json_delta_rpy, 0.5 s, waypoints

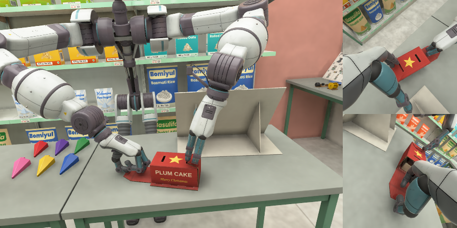R 626 50 3, 1 4 -100, 28 96 4, 13, tips 24 35 133, 26 82 135, 9 54 93. L 657 281 138, -57 -7 -82, -77 38 51, 119, tips 21 14 152, 30 -130 153, 6 -131 154. Base. Camera 1286 173 463, -94 4 -34, 7 100 -6

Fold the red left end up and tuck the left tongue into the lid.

{"right": {"position": {"x": -1.2, "y": -5.9, "z": 0.3}, "rotation": {"roll": -6.2, "pitch": 1.8, "yaw": -0.1}, "grip": 0.14, "thumb": {"thumb_x": 0.0, "thumb_y": -3.6, "thumb_z": 2.4}, "index": {"index_x": -0.5, "index_y": 0.1, "index_z": 0.0}, "middle": {"middle_x": 0.0, "middle_y": 0.0, "middle_z": 0.1}}, "left": {"position": {"x": -1.6, "y": -0.1, "z": -6.2}, "rotation": {"roll": 0.1, "pitch": 1.7, "yaw": -0.2}, "thumb": {"thumb_x": 0.0, "thumb_y": 0.1, "thumb_z": 0.7}, "index": {"index_x": 0.0, "index_y": 0.1, "index_z": 0.0}, "middle": {"middle_x": -0.3, "middle_y": -8.2, "middle_z": -0.9}}, "base": {"forward": 0.0, "left": 0.1, "turn_left": 0.0}}
